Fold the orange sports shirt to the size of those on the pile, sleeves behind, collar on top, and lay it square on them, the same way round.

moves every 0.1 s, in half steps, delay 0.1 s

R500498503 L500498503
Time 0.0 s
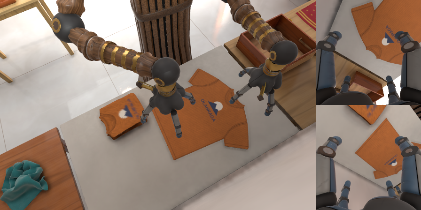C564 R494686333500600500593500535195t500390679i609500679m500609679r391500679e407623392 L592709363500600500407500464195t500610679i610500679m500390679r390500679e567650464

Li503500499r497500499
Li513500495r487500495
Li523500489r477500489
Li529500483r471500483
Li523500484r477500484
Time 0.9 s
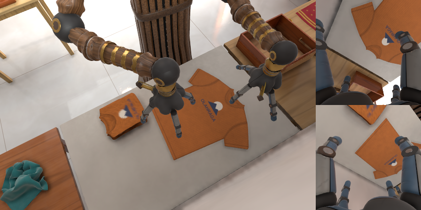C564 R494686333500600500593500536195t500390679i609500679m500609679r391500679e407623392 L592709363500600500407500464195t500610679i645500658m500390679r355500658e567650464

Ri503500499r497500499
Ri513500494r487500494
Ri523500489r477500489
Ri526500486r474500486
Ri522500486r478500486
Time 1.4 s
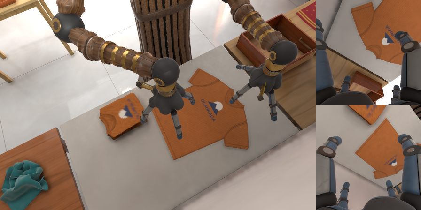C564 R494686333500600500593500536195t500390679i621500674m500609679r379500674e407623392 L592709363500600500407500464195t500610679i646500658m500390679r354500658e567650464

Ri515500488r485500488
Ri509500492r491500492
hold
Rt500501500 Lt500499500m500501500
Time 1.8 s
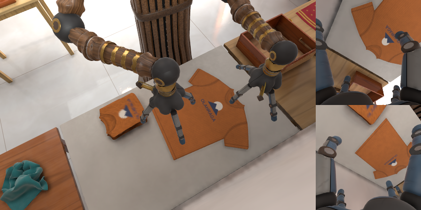C564 R494686333500600500593500536195t500390679i643500659m500609679r357500659e407623392 L592709363500600500407500464195t500610679i646500658m500390679r354500658e567650464

Rt500506500m500494500 Lt500494500m500506500
R502498504500502500500t500511500m500489500 L502500504500502500500t500488500m500512500
R502500504500504500500t500511500m500489500 L502502504500504500500t500489500m500512500
R500500503500506500500t500509500m500489500 L502504501500508500500t500491500m500511500
R502502501500510500500t500506500m500489500 L502506501500510500500t500494500m500511500
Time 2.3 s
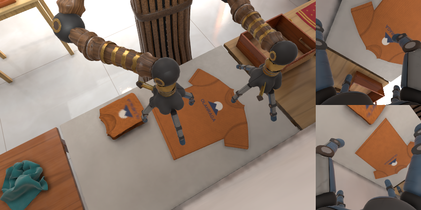C564 R494686333500600500594500534179t500401679i645500658m500599679r355500658e407623392 L592709363500600500406500466178t500599679i646500658m500401679r354500658e567650464

R502502501499512502500t500505500m500489500 L500506503499512502500t500495500m500511500
R500504503499514502500t500505500m500489500 L500508503499514502500t500495500m500511500
R500504503500516500500t500507500m500489500 L502510501500516500500t500493500m500511500
R500504503500518500500t500508500m500489500 L502512501498518499500t500492500m500511500
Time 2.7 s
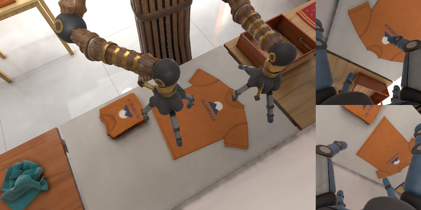C564 R494687333500600500597500525159t500408679i645500658m500587679r355500658e409625393 L592711363500600500403500475158t500591679i646500658m500414679r354500658e567650464

R502506501498520499500t500508500m500489500 L502512501498520499500t500492500m500512500
R502506501498522499500t500508500m500489500 L500514503500520500500t500492500m500512500
R500506500500524500500t500508500m500489500 L500514503500522500500t500492500m500512500
R502508501499524502500t500508500m500488500 L502516501500524500500t500492500m500512500
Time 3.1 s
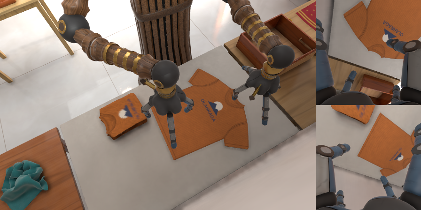C564 R494689333500600500599500510136t500418679i645500658m500574679r355500658e410628395 L592714363500600500401500490134t500582679i646500658m500428679r354500658e567650464

R502508501499524502500t500508500m500488500 L502518501500526500500t500492500m500512500
R500508500500526500500t500508500m500488500 L502518501499526502500t500492500m500512500
R499508502500528500500t500510500m500487500 L502516501499528502500t500490500m500512500
R500508503500528500500t500511500m500487500 L502518501500528500500t500489500m500512500
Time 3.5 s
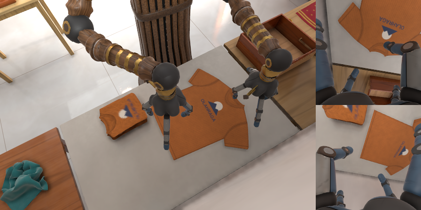C564 R494691332500600500600500490112t500428679i645500658m500560679r355500658e413631398 L592718362500600500400500510110t500572679i646500658m500442679r354500658e568650464

R502510501500528500500t500512500m500487500 L502518501498528499500t500488500m500513500
R500510500499528502500t500512500m500487500 L502518501498528499500t500488500m500513500
R500508500499530502500t500513500m500487500e512508504 L502520501500530500500t500487500m500513500
R502508501500530500500t500513499m500494499e511508506 L502520501500530500500t500487500m500506500
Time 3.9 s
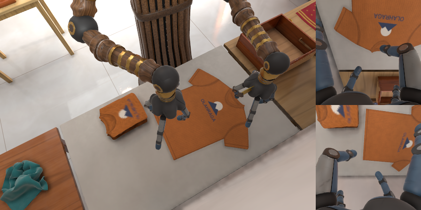C564 R493694332500600500595500469083t500442679i645500658m500545679r355500658e416634401 L593723362500600500405500532081t500557679i646500658m500456679r354500658e569650464

R500510500498530499500t500513499m500494499e514510508 L502520501499530502500t500487500m500505500
R499510502497530500500t500513500 L502520501499530502500t500487500
R500508503499530502500t500505500m500499500 L502518501500528500500t500497499m500506498
R500508500500528500500t500504498i498500502m500489496r502500502 L499518502498528499500t500491496i495500504m500516493r505500504
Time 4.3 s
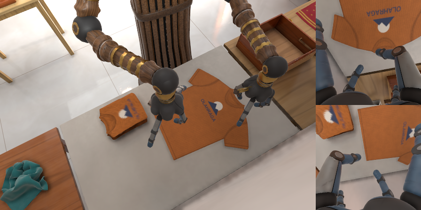C564 R493696331500600500583500444056t500460679i645500658m500536679r355500658e419637404 L593728362500600501417499556055t500539679i646500658m500464679r354500658e570649463

R502510501500528500500t500502500i501500500m500499500r499500500 L500518500498528499500t500498499i501500500m500501499r499500500
R502510501500526500500t500505499i500500501m500495498r500500501 L500518503500528500500t500491498i497500502m500507497r503500502
R502508501500526500500t500512496i494500505m500487494r506500505 L502516501499526502500t500488496i494500505m500512495r506500505
R499506502499526502500t500500501i499500500m500503502r501500500 L502516501499524502500t500485494i492500506m500519491r508500506
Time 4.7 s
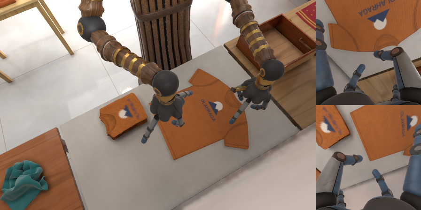C564 R493699331500600500569500428047t500464678i646500657m500531677r354500657e422640406 L593732361500600500431500572041t500533677i643500659m500473676r357500660e571649463

R499506502499524502500t500501500i501500499m500500501r499500499 L502516501500524500500t500504502i504500497m500493503r496500497
R500506500498522499500t500496503i505500496m500510505r495500496 L502514501498524499500t500510505m500483507
R502508501498522499500t500499501i505500496m500506502r495500496 L500514503498522499500
R500506503499520502500i505500496r495500496e507500498 L500512503500520500500
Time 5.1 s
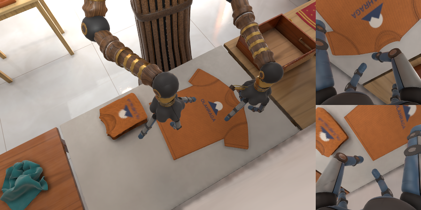C564 R493700330500600500556500417044t500467678i641500662m500530677r359500662e424641408 L593736361500600500444500583036t500531677i644500660m500475675r356500660e571649462

R500504503499518502500 L502512501500518500500
R500504500500516500500 L502510501500516500500
R502504501500514500500 L499508502500514500500
R500502503500512500500 L499506502500510500500
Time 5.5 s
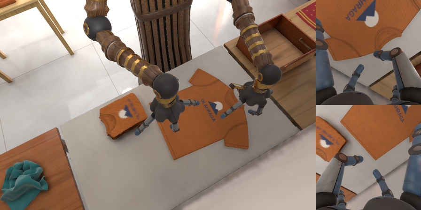C564 R493702330500600500544500410049t500466679i646500658m500535679r354500658e425642409 L593739361500600500457500590049t500535679i646500658m500466678r354500658e572649462

R500502503500510500500 L500506503500508500500
R499500502500506500500 L502502501497508500500
R500500503500504500500 L502500501
L500500503500502500500
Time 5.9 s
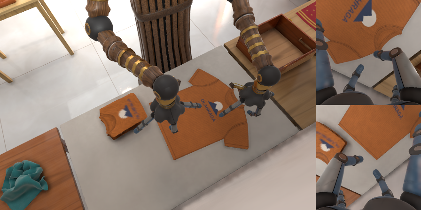C564 R493703330500600500537500407050t500466679i646500658m500535679r354500658e426643410 L593740361500600500463500593049t500535679i646500658m500466678r354500658e572648461

hold
hold
hold
hold
R499496504 L499496504
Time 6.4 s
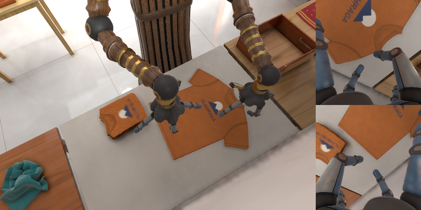C564 R493703330500600500536500407050t500466679i646500658m500535679r354500658e426643410 L593741361500600500464500593049t500535679i646500658m500466678r354500658e572648461

hold
hold
hold
R500500503
R502504501 L502500504
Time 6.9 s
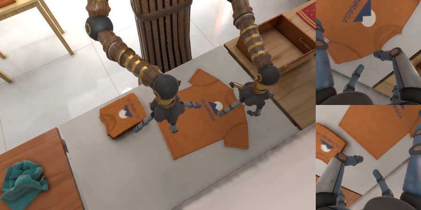C564 R493703330500600500536500407050t500466679i646500658m500535679r354500658e426643410 L593740361500600500464500593049t500535679i646500658m500466678r354500658e572649462

R501508498 L502504504
R501512496 L502506501
R501518496 L502506501
R502524494 L502506501
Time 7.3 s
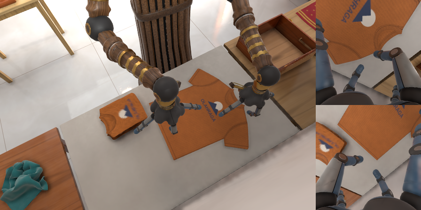C564 R493705329500600500536500407050t500466679i646500658m500535679r354500658e427643410 L593741361500600500464500593049t500535679i646500658m500466678r354500658e572648461

R502528491 L502508504
R502530491 L503510502
R502534491 L503512502500498500500
R502536491 L502512501
